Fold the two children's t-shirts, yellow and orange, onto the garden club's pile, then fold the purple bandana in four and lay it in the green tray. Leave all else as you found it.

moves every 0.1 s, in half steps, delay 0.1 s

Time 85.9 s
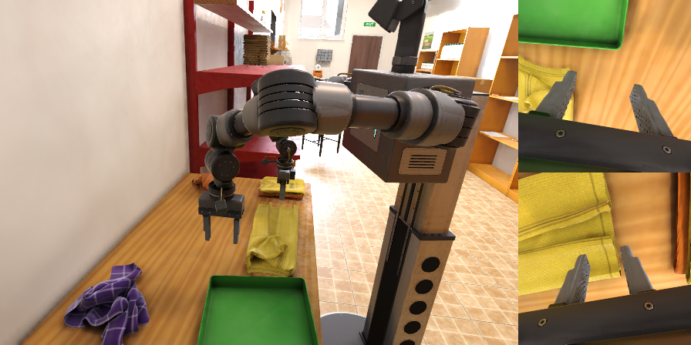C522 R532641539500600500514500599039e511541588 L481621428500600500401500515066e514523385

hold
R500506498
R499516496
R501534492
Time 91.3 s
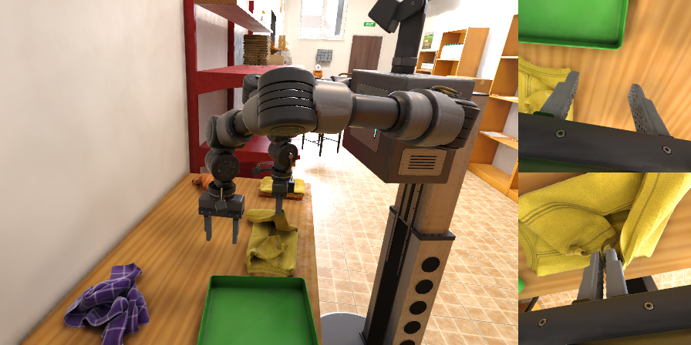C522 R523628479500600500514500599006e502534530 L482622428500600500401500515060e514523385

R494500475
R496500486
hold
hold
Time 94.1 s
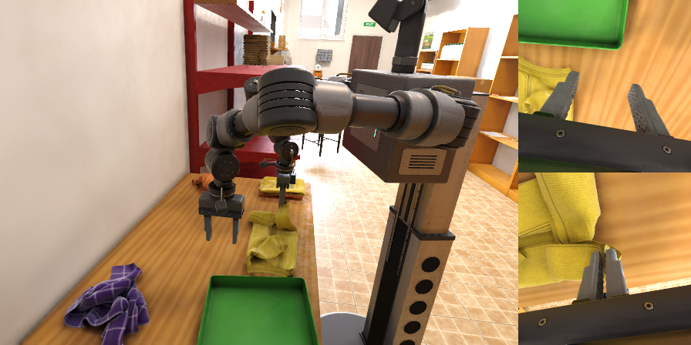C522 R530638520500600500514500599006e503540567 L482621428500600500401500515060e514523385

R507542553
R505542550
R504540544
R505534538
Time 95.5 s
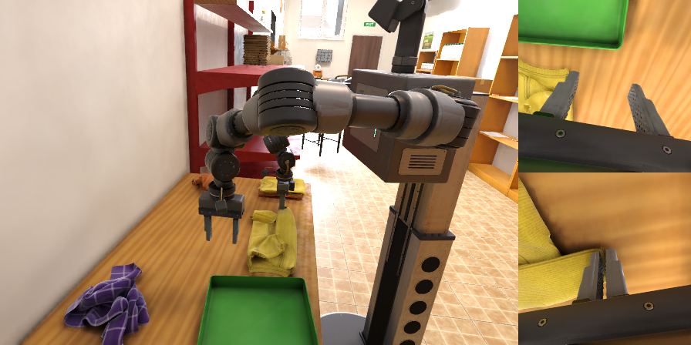C522 R532652537500600500514500599006e512552586 L482621428500600500401500515060e514523385

hold
hold
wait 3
R500492500
R500478502
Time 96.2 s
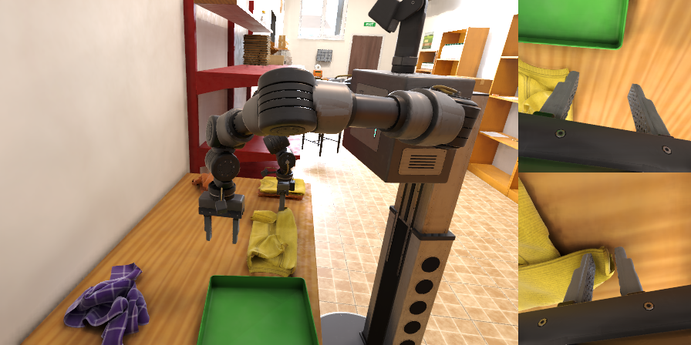C522 R533652537500600501514499599026e512552586 L482621428500600500401500515060e514523385

R495458497
R486438488
R470434472500500500510
R449444453
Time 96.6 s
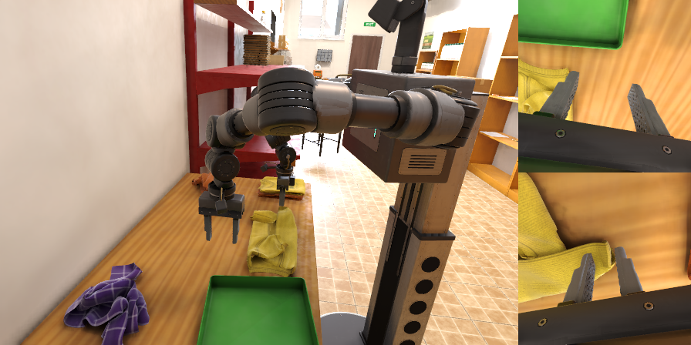C522 R532645536500600500514500599026e511546585 L482621428500600500401500515060e514523385

R433464439
R426482434
R429500437e480490442
R436512444e483498448
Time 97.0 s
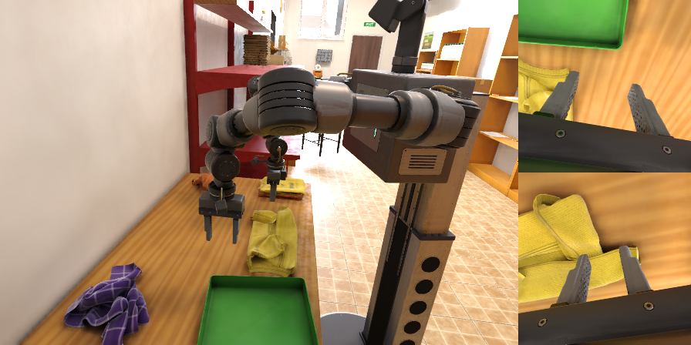C522 R520637525500600500514500599036e506538577 L482621428500600500401500515060e514523385

R447516455
R465514469
R481508482
R493504493
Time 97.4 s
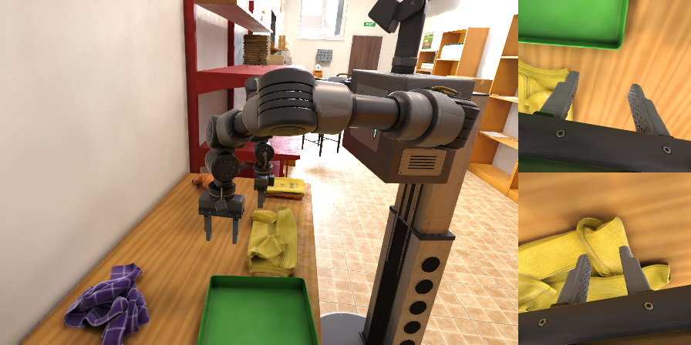C522 R509639516501600501514499599036e503539568 L481622428500600500401500515060e514523385

hold
hold
R499504496500500500506
R499512490
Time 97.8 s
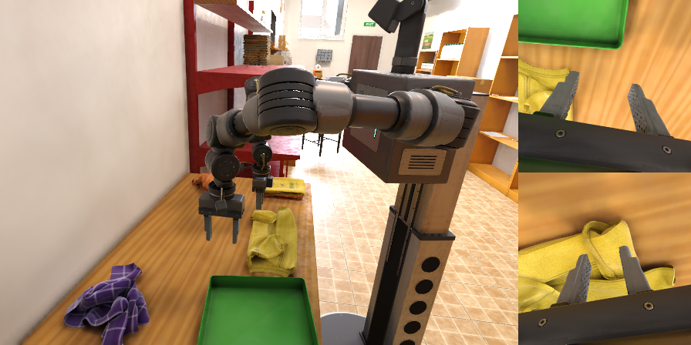C522 R509640515500600500514500599036e503539567 L482621428500600500401500515060e514523385

R498522486
R498530486
R499538490
R499542496
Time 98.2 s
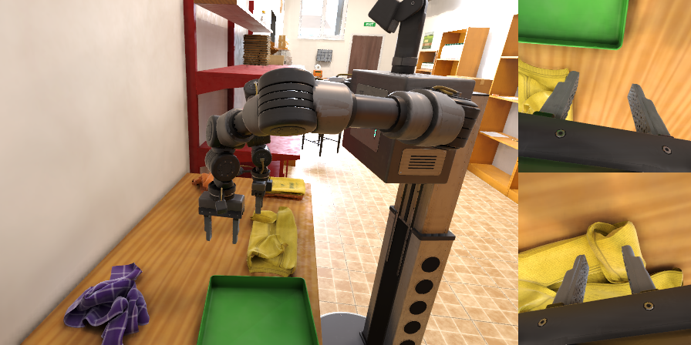C522 R508644513500600501514499599042e503542564 L482621428500600500401500515060e514523385

R500540500
R500532502
R500524500
R502518498
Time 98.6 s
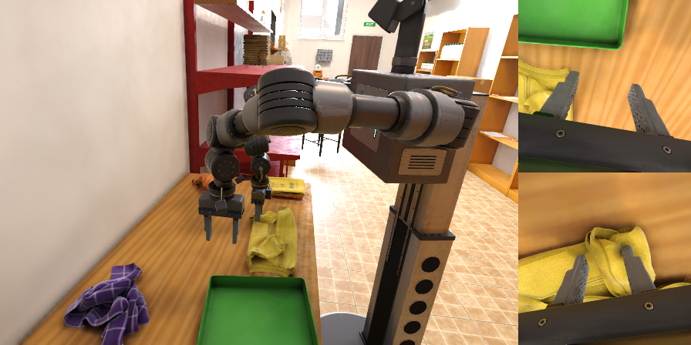C522 R508651513500600501514499599042e503548563 L482621428500600500401500515060e514523385

hold
hold
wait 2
R500500500500500500490
R500500500500500500490
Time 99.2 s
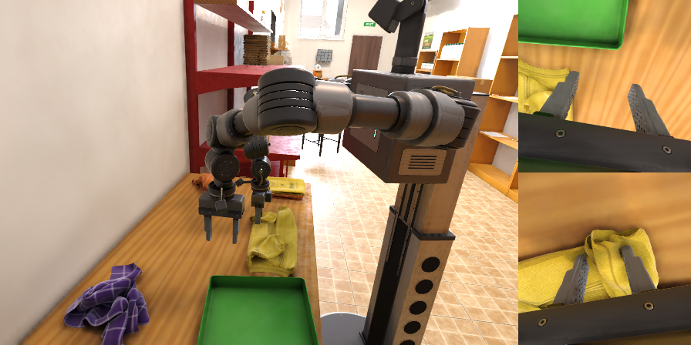C522 R508653512500600501514499599042e504550562 L482621428500600500401500515060e514523385

R500502500498500500490
hold
R500500500500500500503
hold
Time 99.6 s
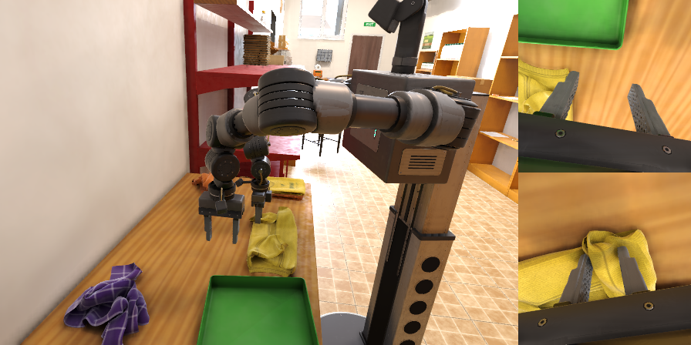C522 R508654512500600500514500599032e504550563 L482621428500600500401500515060e514523385

R500500500500500500494
R500502500500500500490
R500502500500500500490
R500500500500500500490
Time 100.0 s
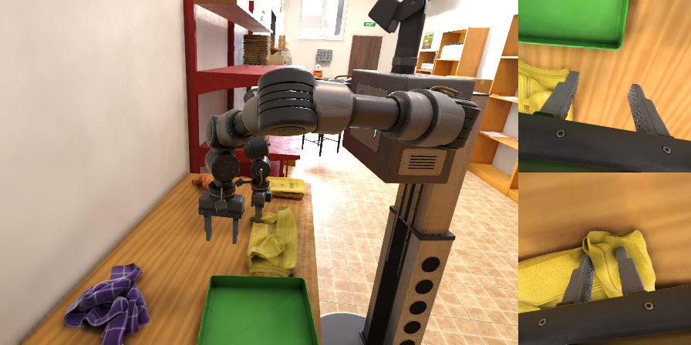C522 R508654512500600500514500599025e504550563 L482621428500600500401500515060e514523385

R500500500500500500503
hold
hold
hold
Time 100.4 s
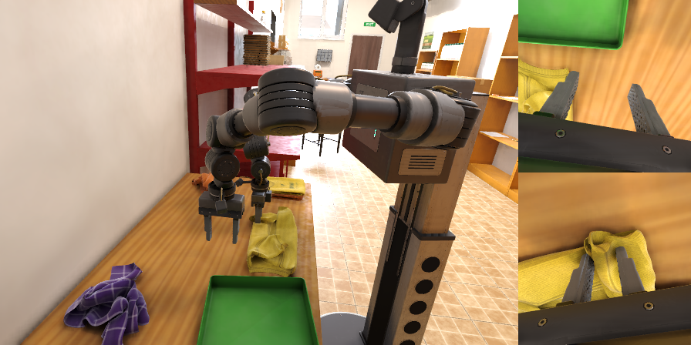C522 R508653512500600501514499599028e504550563 L482621428500600500401500515060e514523385

R500500500500500500490
R500500502500500500490
hold
R500500500498500500503
